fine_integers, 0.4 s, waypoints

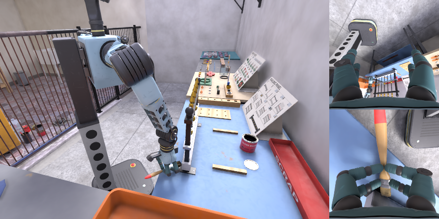R 143 -478 23, -2 0 -100, 6 100 0, 1, tips 18 -9 108, 19 8 108, -19 17 108, -19 -14 108. L 340 439 304, 1 -38 -93, 100 3 0, 112, tips 18 66 131, 19 -66 131, -19 -66 131, -19 66 131. Base. Camera -113 -924 618, 44 77 -47, 86 -51 -3
14344,-47818,2275,-860,-31178,-66,83,1850,-868,10800,1857,835,10827,-1857,1719,10787,-1857,-1420,10788,33979,43850,30389,19739,20379,-3917,11170,1841,6613,13139,1857,-6627,13113,-1857,-6599,13098,-1857,6619,13088,0,0,0

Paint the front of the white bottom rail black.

12658,-49196,2348,-976,-31165,-22,0,1853,265,9596,1857,-353,10041,-1857,196,9795,-1857,217,9112,34003,43852,30377,19740,20379,-3918,11170,1845,6607,13143,1857,-6601,13076,-1857,-6590,13105,-1857,6610,13095,2,-1,-1
